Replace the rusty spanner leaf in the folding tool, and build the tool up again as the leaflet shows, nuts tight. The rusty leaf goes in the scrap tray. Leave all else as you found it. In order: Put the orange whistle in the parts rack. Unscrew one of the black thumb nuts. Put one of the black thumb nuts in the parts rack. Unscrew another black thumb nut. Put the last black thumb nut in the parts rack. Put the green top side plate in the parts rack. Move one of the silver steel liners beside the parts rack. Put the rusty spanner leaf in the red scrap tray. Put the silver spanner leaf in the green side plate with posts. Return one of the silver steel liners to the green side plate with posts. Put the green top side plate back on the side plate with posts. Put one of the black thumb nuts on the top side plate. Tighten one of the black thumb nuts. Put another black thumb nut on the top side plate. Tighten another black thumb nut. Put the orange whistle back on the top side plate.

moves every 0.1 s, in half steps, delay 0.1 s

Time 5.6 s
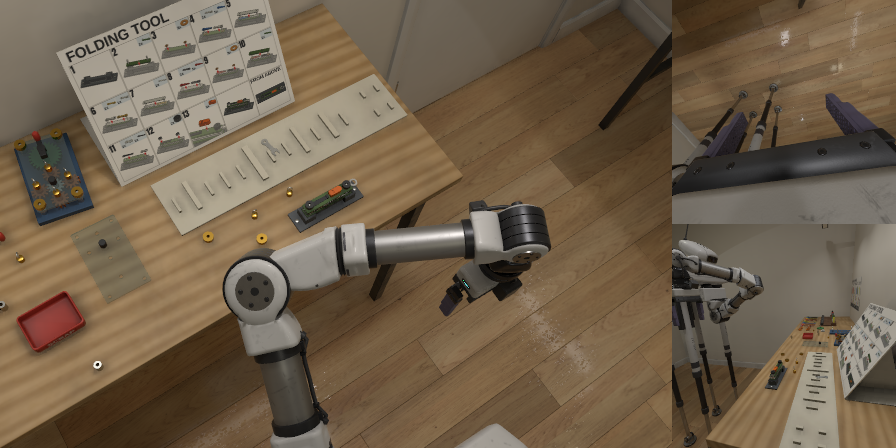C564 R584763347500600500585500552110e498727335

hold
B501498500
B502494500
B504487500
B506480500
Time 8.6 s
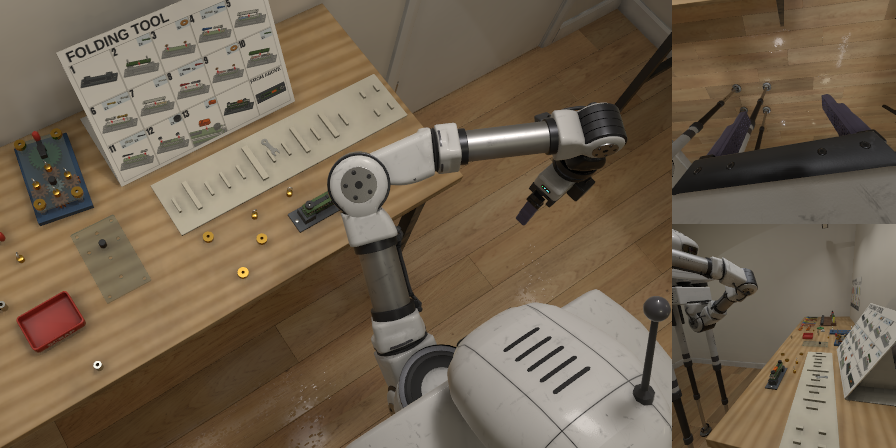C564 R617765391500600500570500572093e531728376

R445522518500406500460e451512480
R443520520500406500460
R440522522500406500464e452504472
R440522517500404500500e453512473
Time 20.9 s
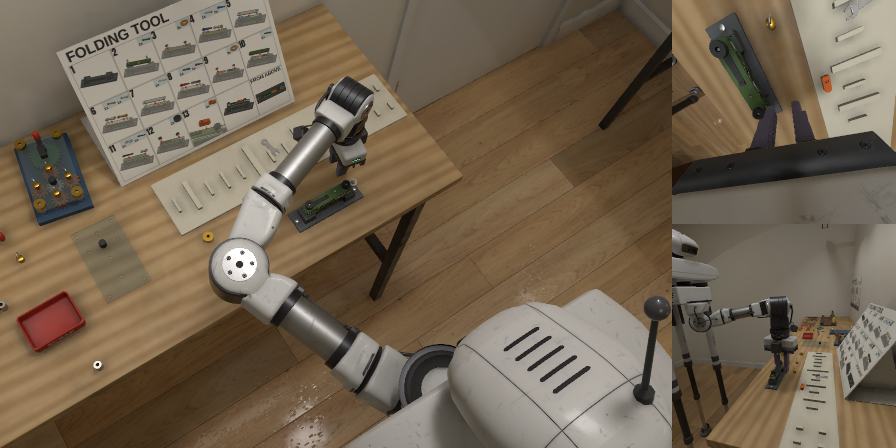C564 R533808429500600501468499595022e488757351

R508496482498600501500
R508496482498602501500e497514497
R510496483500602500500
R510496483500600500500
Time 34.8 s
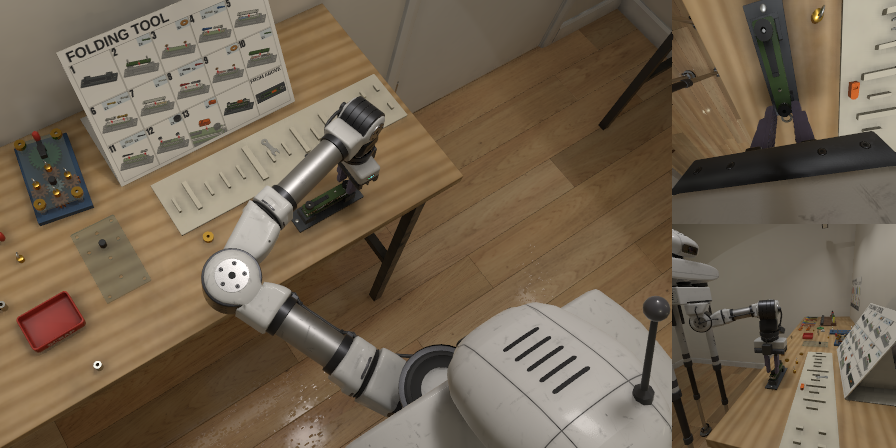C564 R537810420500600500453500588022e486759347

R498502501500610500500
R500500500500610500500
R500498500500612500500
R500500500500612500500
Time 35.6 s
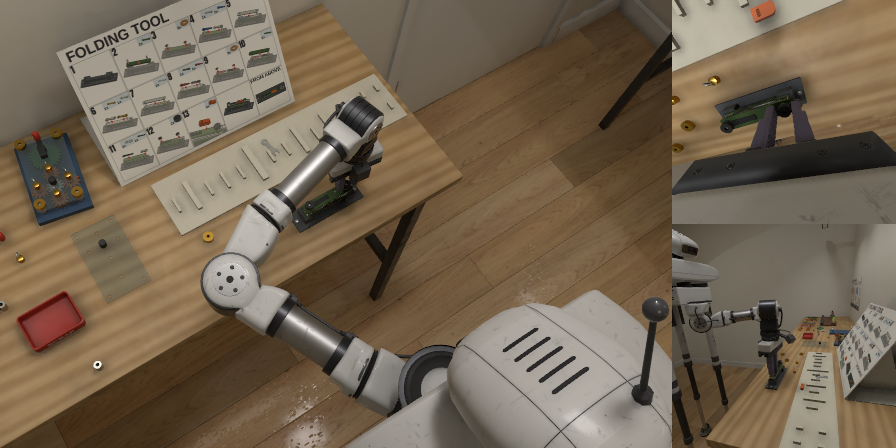C564 R537810421501600500592499538022e486764348

R500500500500566500500
hold
hold
R500500500500500500478
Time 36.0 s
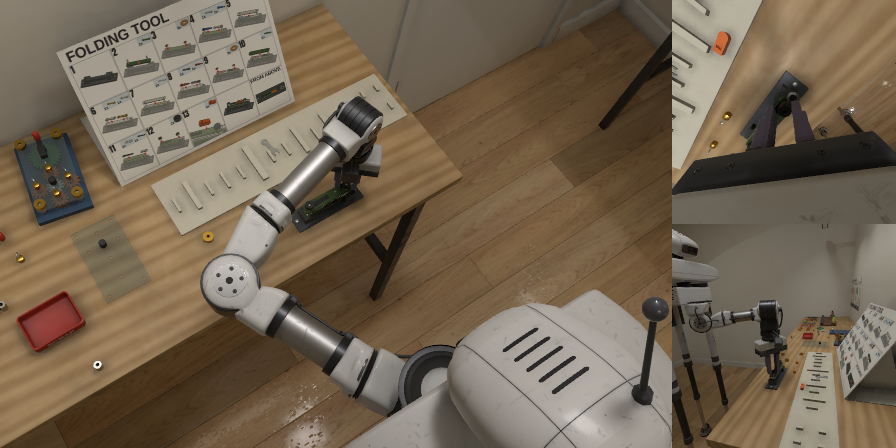C564 R537810422501600500599499489022e486765348

hold
hold
hold
hold
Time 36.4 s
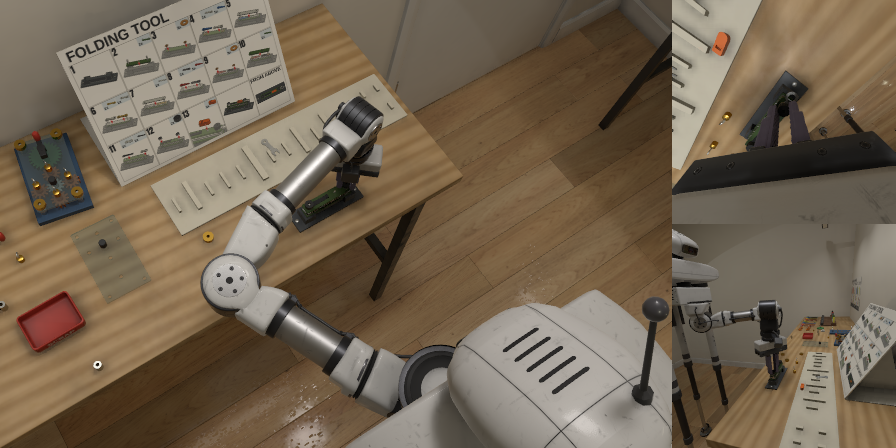C564 R537810422501600500599499489015e486765348

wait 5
R500500500501454502500
R500500500501406502500
R498498501500390500500e500496500
R498498501499390498500
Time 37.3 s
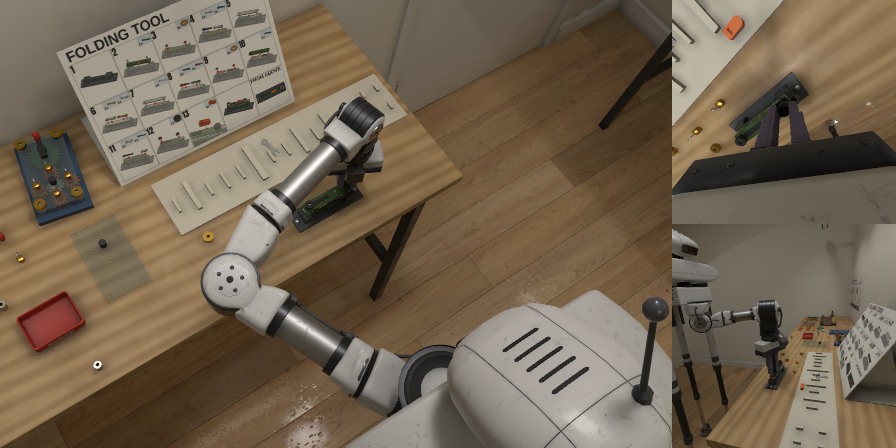C564 R537810421500600500597500523015e486764348

R498500501500388500500
R498500501501388502500
R497500499500388500500
R497500499502388499500
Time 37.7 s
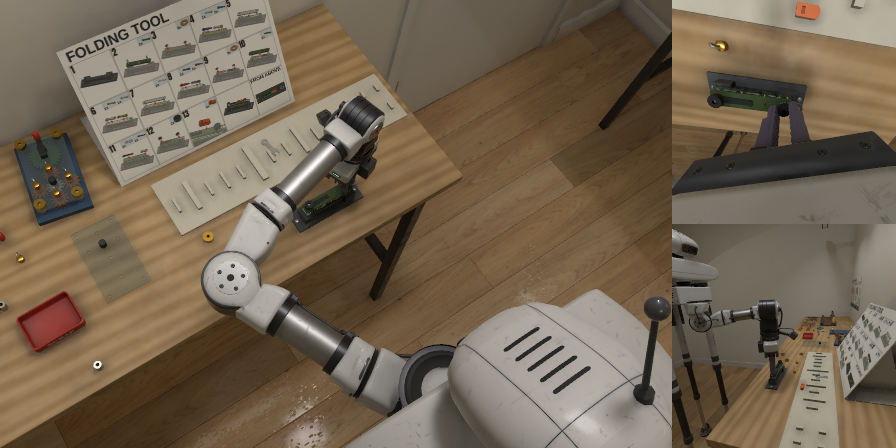C564 R537810421500600500549500587015e486762348

R497500499500388500500
R497500499500388500500e499494496
R497500499500388500500
R497502499498388501500
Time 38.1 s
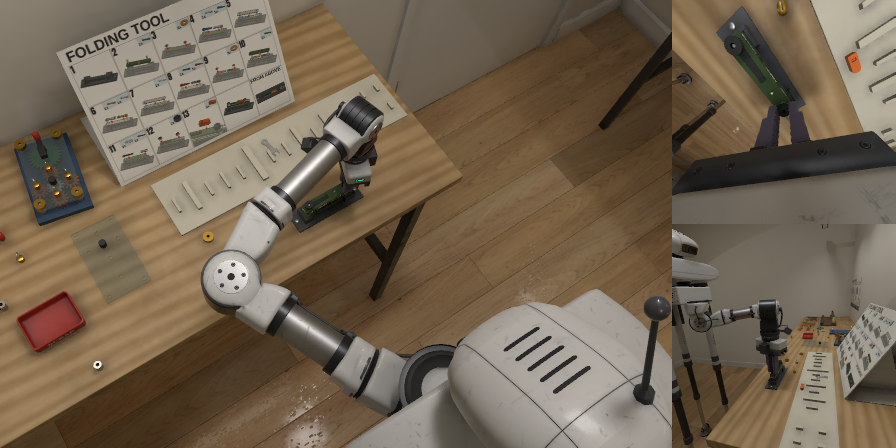C564 R537810420500600500468500595015e486760347

R498502501498388501500
R498502501499388503500
R498500501501388502500
R498500501501390502500
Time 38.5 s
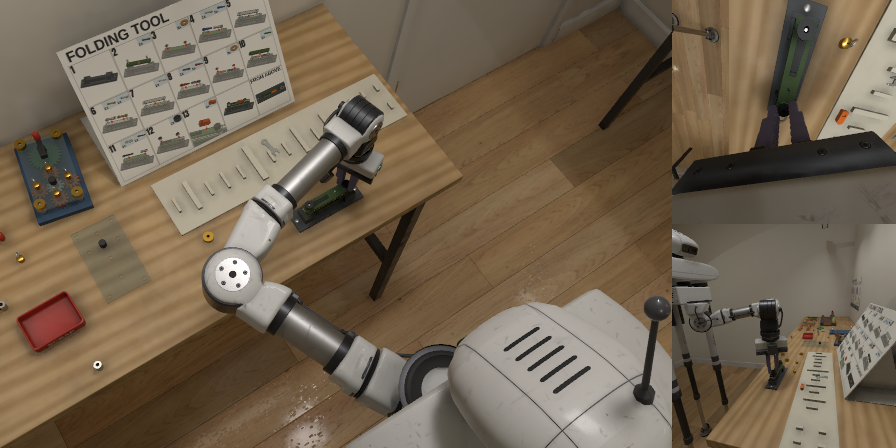C564 R538810421500600500408500539015e486757347

R498500501500390500500e501488497
R498500501500388500500
R498500501501388502500
R500500500501388502500
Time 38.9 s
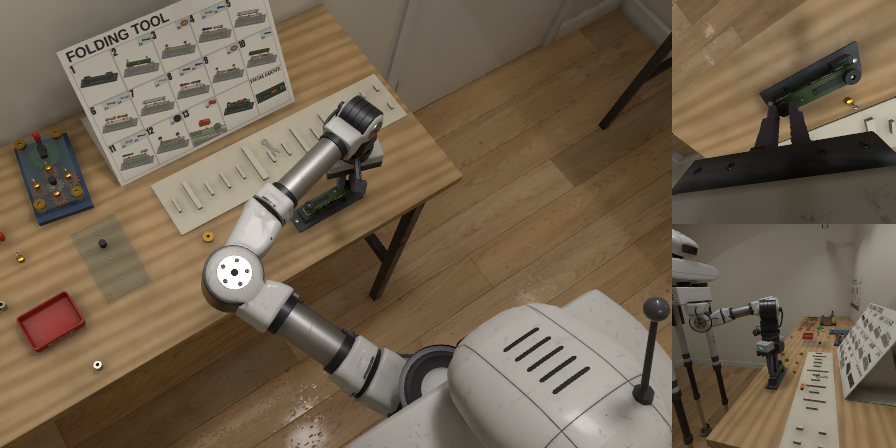C564 R538810421500600499409500459015e486754347

R500500500501388502500
R499500498500388500500e503480497
R499500498500388500500
R500500500500390500500
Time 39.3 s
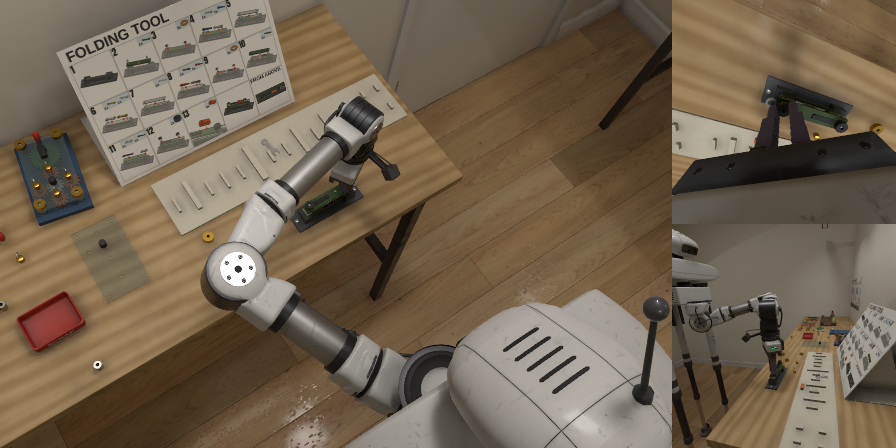C564 R538810421500600500480500402015e487748346

R500500500500390500500e506480500
R500500500498396501514
R500500500500434500507
R500500500500476500500
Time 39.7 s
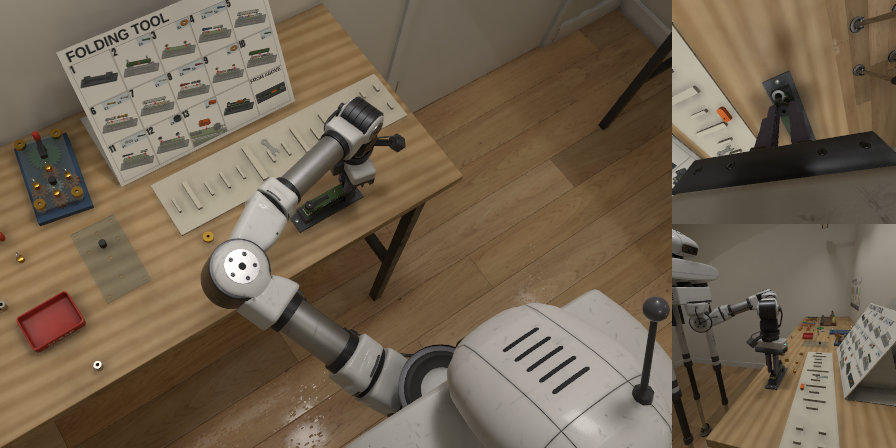C564 R537810422500600500548499412015e488745345

hold
hold
hold
R500500500500508500500
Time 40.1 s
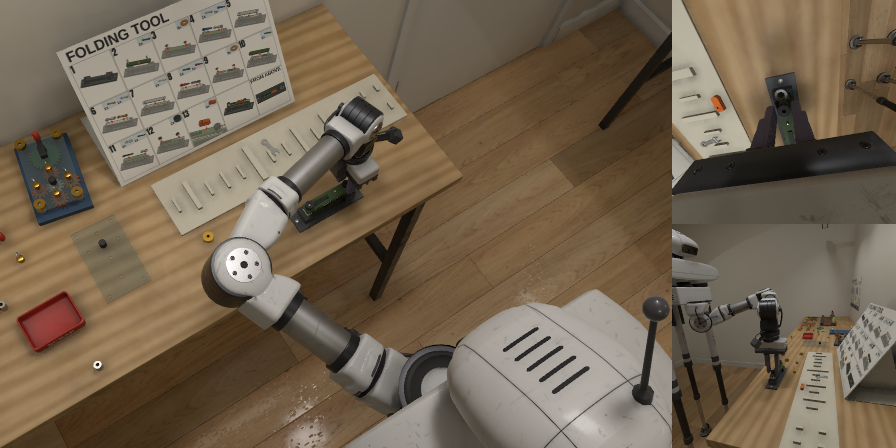C564 R537810422501600500558499418022e488744345

R500500500500546500500
R500500500500588500500
R500500500500608500500
R500500500500612500500
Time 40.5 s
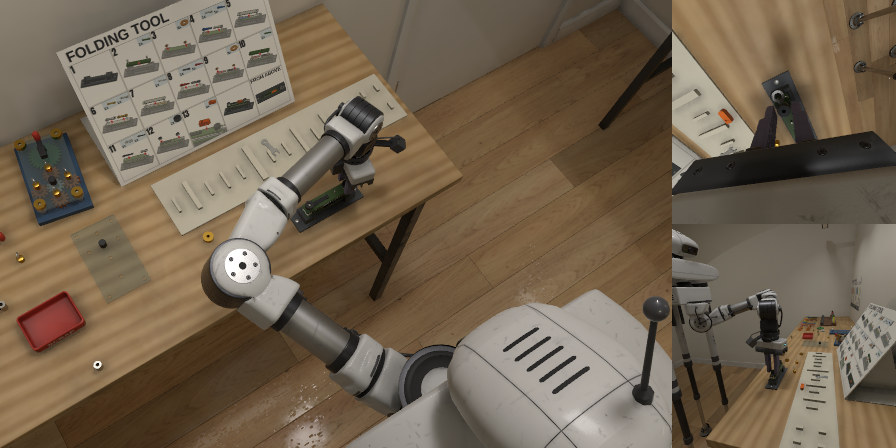C564 R538810422500600500527499404022e488746345

R500500500500612500500
R501498502500612500500e495526504
R501500502500610500500
R500502500500610500500
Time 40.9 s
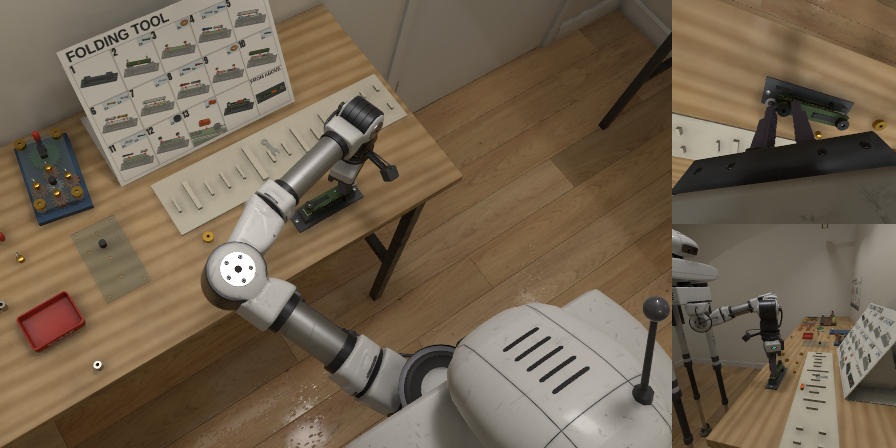C564 R538810421500600499438499421022e487752347

R500500500500612500500
R500500500502612499500
R500500500502612499500
R500500500500612500500
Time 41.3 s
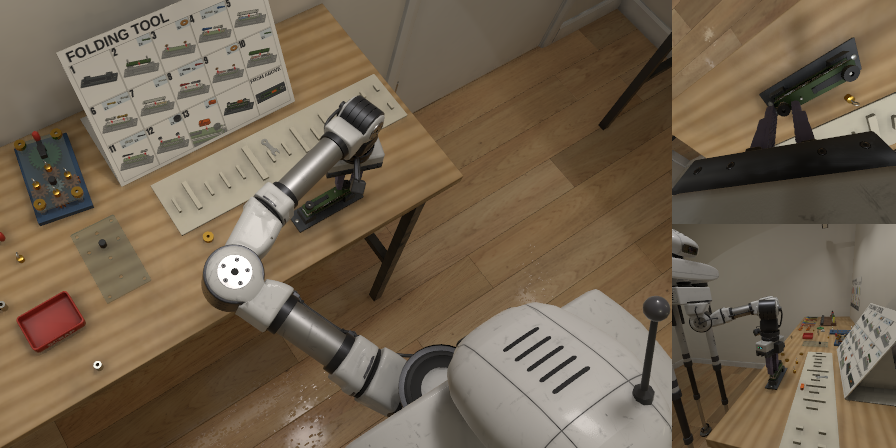C564 R538810421500600500402500483022e486755347

R501500502500610500500
R501500502500610500500
R500500500500612500500e500520504
R502500499500612500500
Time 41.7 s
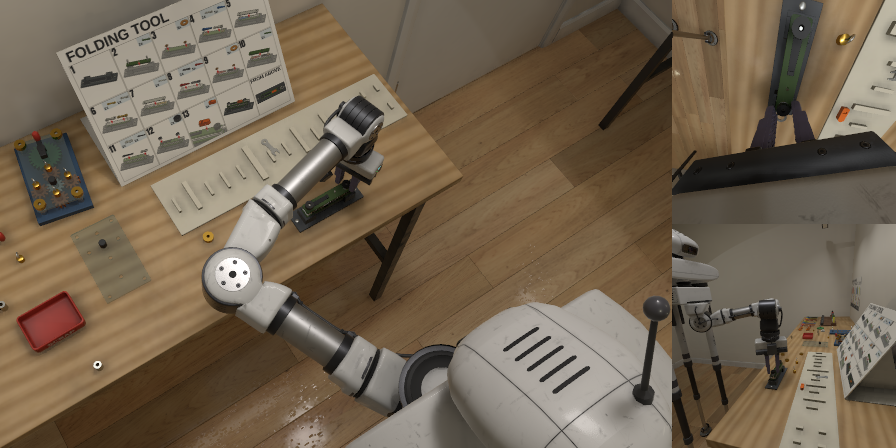C564 R538810421500600500421500561022e486758347

R502500499500612500500
R499500498500610500500
R499500498500610500500
R499500498500612500500
